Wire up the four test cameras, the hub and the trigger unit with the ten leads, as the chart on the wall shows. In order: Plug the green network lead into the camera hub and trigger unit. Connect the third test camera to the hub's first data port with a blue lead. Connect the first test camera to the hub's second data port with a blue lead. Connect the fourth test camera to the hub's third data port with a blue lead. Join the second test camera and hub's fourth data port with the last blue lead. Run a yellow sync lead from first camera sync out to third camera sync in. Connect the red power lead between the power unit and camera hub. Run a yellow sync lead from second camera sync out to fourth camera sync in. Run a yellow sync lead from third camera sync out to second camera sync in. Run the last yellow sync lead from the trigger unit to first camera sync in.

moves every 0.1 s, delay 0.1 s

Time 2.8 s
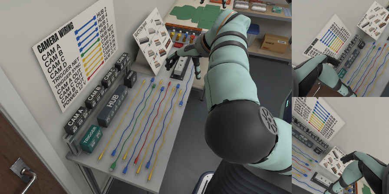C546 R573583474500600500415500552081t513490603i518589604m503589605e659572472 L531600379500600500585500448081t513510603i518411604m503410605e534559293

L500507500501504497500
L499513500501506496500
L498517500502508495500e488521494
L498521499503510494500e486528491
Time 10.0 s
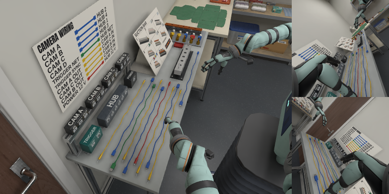C546 R581653445464593492410463479081t513490603i518589604m503590605e688611474 L524653353491593537521538410081t513510603i518411604m503411605e546611245

Li496500500m501546471
Li497500500m502535461
Lm502515470
hold
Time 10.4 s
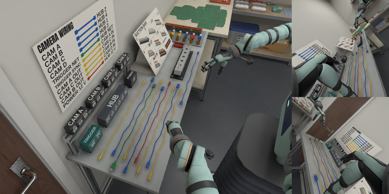C546 R581653445464593492410463479081t513490603i518589604m503590605e688611474 L524654353492593537521538410062t513510603i514411604m505461572e546611245

Lm500501494
hold
Rm500499500
Ri498500500m500487500
Ri497500500m500460488
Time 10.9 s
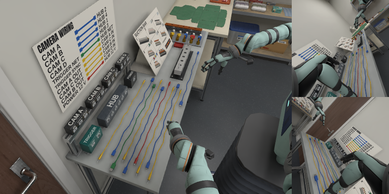C546 R581653445464593492410463479081t513490603i518589604m503589605e688611474 L524653353491593537521538410061t513511603i513412604m505463562e546611245

Ri496500500m501454471
Ri497500500m502465461
Rm502485470
hold
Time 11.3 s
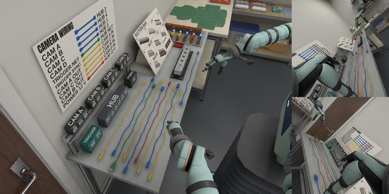C546 R581653445464593492410463479063t513490603i514589604m504541578e688611474 L524653353491593537521538410061t513511603i513412604m505463562e546611245

Rm500499494
hold
B504498503
B514494512
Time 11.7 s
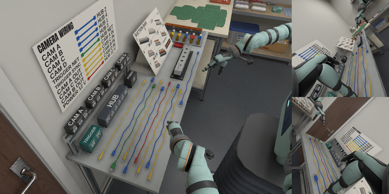C546 R581653445464593492410463479061t513489603i513588604m505537563e688611474 L524654353492593537521538410061t513511603i513412604m505463562e546611245

B528489523
B540485533
B547482539
B550480541
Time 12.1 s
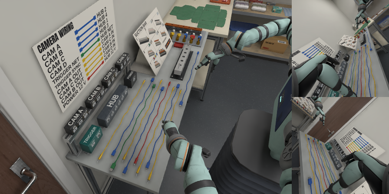C546 R569652449464593490411462473061t513489603i513588604m505537562e672612486 L518653354489592537527538412061t513511603i513412604m505463562e546612249

B548481539
B540485533
B527489523
B513495511
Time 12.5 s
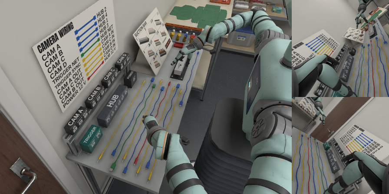C546 R542654461466593485415463463061t513489603i513588604m505537562e642611507 L502654361485593534537537415061t513511603i513412604m505463562e545611256

hold
hold
hold
hold
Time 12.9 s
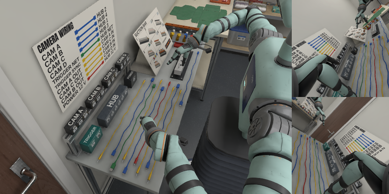C546 R539653459466593485416463461061t513489603i513588604m505537562e638611510 L502653358484593534538538416061t513511603i513412604m505463562e545610257

R496501503499500500500
hold
hold
hold
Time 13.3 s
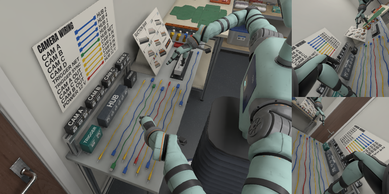C546 R538653460466593484416462461061t513489603i513588604m505537562e637612510 L500654359485593534538538416061t513511603i513412604m505463562e544611258

hold
R497501502502504498500t500502501i500498501 L504501504499499500500t500499500i500501500
R492504506504508496500t500504501i500496501 L506504511498497500500t500497501i500503501
R488505509505511495500t500516503i500484503m500500498 L507508522496494500500t500494502i500506502
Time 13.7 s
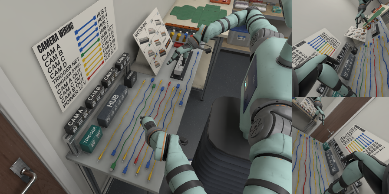C546 R538653460467593486414464463060t513490603i513588604m505537562e636613510 L502654360484593534539537416060t513510603i513412604m505463562e544613258

R486506511507514494500t500504501i500497501m500500501 L508512532495492499500t500494501i500502500
R486506511507515494500t500503500i500497496m500500501 L511514539494490500500t500494501i500502500
R486506511507515494500t500501496i500497491 L515516543492488500500t500488502i500509502m500500498
R486506511508515493500t500506492 L523516543492488500500t500499499i499500498m500500501
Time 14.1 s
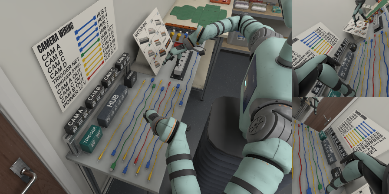C546 R532657465474597500406475478048t513498606i513580606m505537562e628621510 L505660372482595525549531418050t513503605i513419606m505463562e535634270

R486506511508515493500t500509487i500496492 L531516540492488500500t500499496i499500494m500500501
R486506511508515494500t500509488i500496494 L537517537492488500500t500501495i500499493
R486506511508515494500t500503493i500494494 L539517536492488500500t500498493i500501493
R486507510507515493500t500503496 L534517537492488500500t500497494i500503494
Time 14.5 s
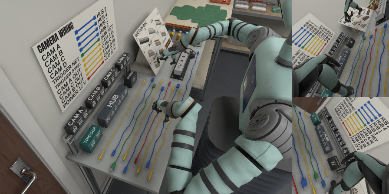C546 R526660470485598514401485496036t513507596i513573596m505537563e615627508 L515667388479597512562522425043t513499604i513424604m505463562e528655299

R485507510507516493500t500506498i500494498 L528517540492488500500t500496494i500504494
R485506511508515493500t500509499i500493499 L525518541491488500500t500495493i500504494
R486506510508514493500t500506499i501494499m500500498 L525518540491488500500t500495494i500504495
R488505508507512495500t500499500i500499500m500499500 L526518540492488499500t500496496i500504497e536508556
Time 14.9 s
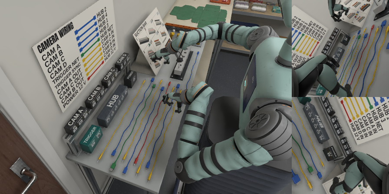C546 R519664477502596528402496520024t513514590i513565591m505537563e601630504 L530677408479598494577512437036t513494595i513429594m505463563e540670331

R491504505505509496500t500501500i500496500 L524517537493489499500t500495498i500504499e523496549
R495501502503505498500i500496501m500500501 L515510522496493500500t500498500i500501500e498488528
Ri500495500 Lt500491499i501508498m500500498e476483509
Rt501504500i500497500 Lt500497500i500502500m501500500e467480501
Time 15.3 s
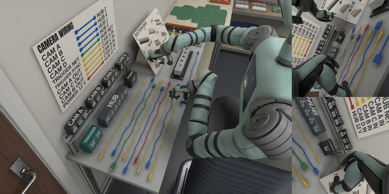C546 R515666481512593534406500534019t513517590i514560591m505536562e592632501 L540683423482596481586506449028t513489591i513433592m505463563e550669352

R501499497500500500500t501504500 L499499497t500493498i501507498m500500499e466476503
R501499499t500502500i500497499 Lt500502500i500498501m500500501e465470506
R501498500t501507498i502491497m500500498 Le464463508
Rt500501500i500499500m501500500 Le465456511
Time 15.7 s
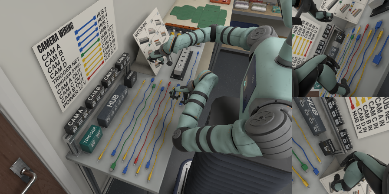C546 R515667480512593534406500534014t514520590i514557591m505536563e592632501 L540684422481596481586507449020t513483590i514438590m505463562e535659354

Ri499503501m500500501 Le468451514
Rm500500501 L501498499500500499500e474447517
Le481444519
L503500502499499499500t500497500i500503500e492450523
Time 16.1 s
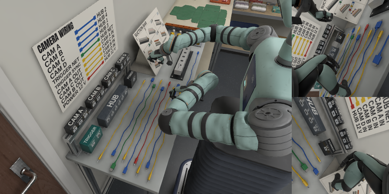C546 R515667480512593534406500534011t514522590i514556591m505536562e592632501 L540684422481596481586507449025t513486591i514435592m505463562e522638360

L512507518496494499500i500503499m500500499e514476534
L520513534494490498500t501492499i501508498m500500497
L522515536493490498500t501497500i501504500m500501500
L520513530495491499500i500503501m500500501
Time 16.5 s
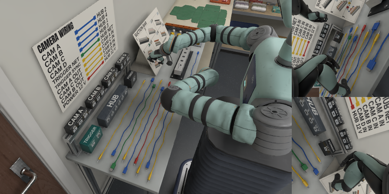C546 R515666480512593534406500534013t514521590i514557591m505536563e593632501 L544688430484595474590503456019t513483590i514439591m505463561e528627375

L513507518498495500500t500500501
L506502507499498500500t500501500i500502500
Lt500495498i501506498m500500498
L501499498t500499499i500501499m500501500
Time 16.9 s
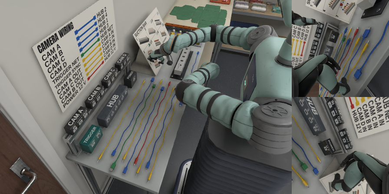C546 R515666480512593534406500534013t514521590i514557591m505536563e592632501 L550692439487593467593501464016t514481591i514442592m505463562e540629384

Lt500499500i500498500m500500501
hold
hold
hold
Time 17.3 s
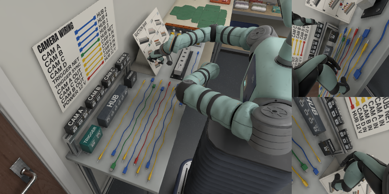C546 R515666480512593534406500534013t514521590i514557591m505536563e592632501 L550692439487593467593501464014t514479590i514443591m505464562e540630384

L501497498
hold
hold
hold
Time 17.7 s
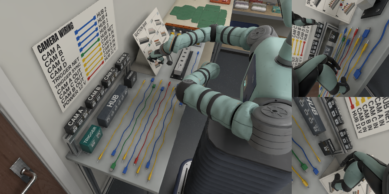C546 R515666480512593534406500534013t514521590i514557591m505536563e592632501 L550691439487593467593501464014t514479590i514442591m505463563e540629384

L501498498
R500499497 L500498496 B500498500
R498499494 L498498495 B499496500
R497498494 L497499494 B498494500
R497498492 L497499492 B498492499
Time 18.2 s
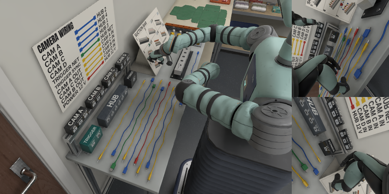C546 R515667480512593534406500534013t514521590i514557591m505536563e592632501 L550691439487593467593501464014t514479590i514442591m505463563e539629384

R496498490 L496498491 B498490499
R494498490 L494498490 B498489500
R493499488 L493499488 B497488500
R492498486 L492499487 B497487499
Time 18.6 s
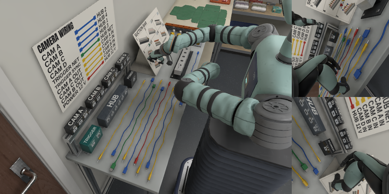C546 R515666480512593534406500534013t514521590i514557591m505536563e591633502 L550691439486593467593501464014t514479590i514442591m505463563e538628385

R493498486 L493498486 B497486499
R493498486 L493498486 B496485499
R492498486 L492499487500499500500 B496485500
R492498486 L492498487e489502488 B496485500
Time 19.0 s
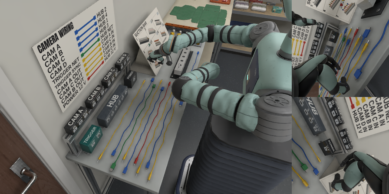C546 R515667480512593534406500534013t514521590i514557591m505536563e589634504 L550691439487594467593501464014t514479590i514442591m505463563e536627387

R492498486 L492498486 B496485499
R492498485 L492499486 B497485499
R493499486 L492499487 B497486499
R493499488 L493499488 B497487500
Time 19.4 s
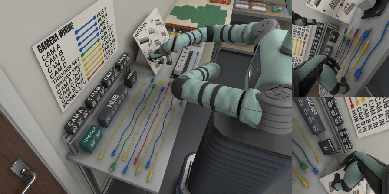C546 R515666480512593534406500535013t514521590i514557591m505536563e588635505 L550691439487594467593501464014t514479590i514442591m505463563e536627388

R494498489 L495498488 B497489500
R495497490 L495498490 B497490499
R496498490 L496499491 B498491499
R497498493 L497499493 B498493500
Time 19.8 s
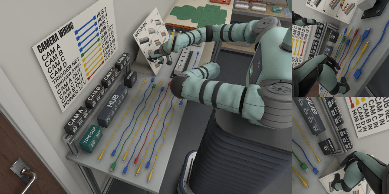C546 R515667481512593534406500535013t514521590i514557591m505536563e587635506 L550691439487594467593501464014t514479590i514442591m505463563e535626389

R498498495 L497499495 B499495500
R499498496500499500500 L499498496
hold
hold
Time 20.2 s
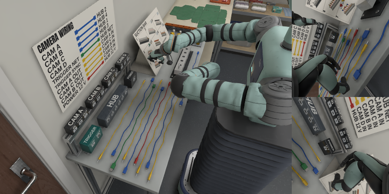C546 R515666481512593534406500534013t514521590i514557591m505536563e587635507 L550691440487594467593501464014t514479590i514442591m505463563e535626389

hold
L501499499
hold
hold
